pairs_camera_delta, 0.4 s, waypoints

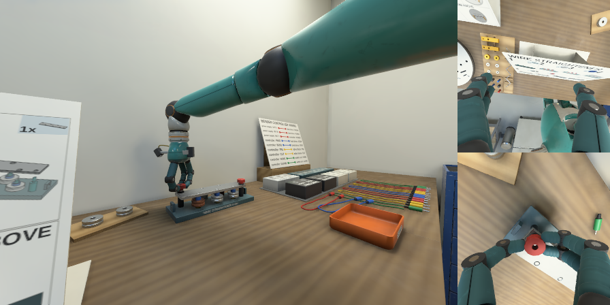R -149 115 469, 1 100 4, 15 -4 99, 21, tips 0 -20 129, 12 18 130, -12 19 130. L -464 -176 1, 0 100 3, 75 -2 66, 126, tips 0 75 145, 12 -74 147, -12 -74 147. Base. Head -41 2. Camera 200, 0 -100 -4

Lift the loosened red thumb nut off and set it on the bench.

R: position x=+0 y=-1 z=+0 rotation rx=-0.5 ry=-55.6 rz=-2.4 grip=-15 thumb thumb_x=+0 thumb_y=+6 thumb_z=-2 index index_x=+0 index_y=-5 index_z=-1 middle middle_x=+0 middle_y=-5 middle_z=-1 | L: position x=+0 y=+0 z=+0 | base forward=+0 left=+0 turn_left=+0.0 | head pan=+0.1 tilt=+0.0
